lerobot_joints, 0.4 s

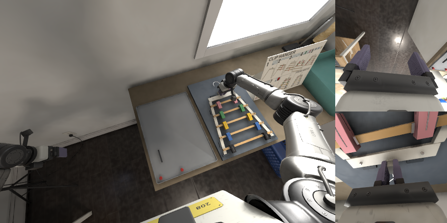R joints 45 54 -69 62 75 -65 6, 512 -512 48, -1 0 -100, -2 100 0, 13. L joints 3 68 -11 112 67 -91 24, 386 471 211, 0 0 -100, 0 -100 0, 94. Torso joints 517. Base. Head -18 69. Camera 213 -17 800, 35 -11 -93, -31 -95 0
{"right_j1.pos": 45.4, "right_j2.pos": 53.6, "right_j3.pos": -68.9, "right_j4.pos": 62.1, "right_j5.pos": 74.9, "right_j6.pos": -64.8, "right_j7.pos": 6.1, "right_grip.pos": 14, "left_j1.pos": 2.7, "left_j2.pos": 67.9, "left_j3.pos": -11.0, "left_j4.pos": 111.9, "left_j5.pos": 66.6, "left_j6.pos": -91.1, "left_j7.pos": 24.3, "left_grip.pos": 100, "t1.pos": 516.7, "forward.pos": 0.0, "left.pos": 0.0, "turn_left.pos": 0.0, "pan.pos": -18.0, "tilt.pos": 68.7}

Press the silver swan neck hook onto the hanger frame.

{"right_j1.pos": 44.8, "right_j2.pos": 52.2, "right_j3.pos": -68.9, "right_j4.pos": 59.7, "right_j5.pos": 74.7, "right_j6.pos": -63.7, "right_j7.pos": 5.1, "right_grip.pos": 0, "left_j1.pos": 2.8, "left_j2.pos": 68.0, "left_j3.pos": -10.9, "left_j4.pos": 111.8, "left_j5.pos": 66.7, "left_j6.pos": -91.1, "left_j7.pos": 24.2, "left_grip.pos": 100, "t1.pos": 516.4, "forward.pos": 0.0, "left.pos": -0.1, "turn_left.pos": 0.0, "pan.pos": -18.0, "tilt.pos": 68.7}
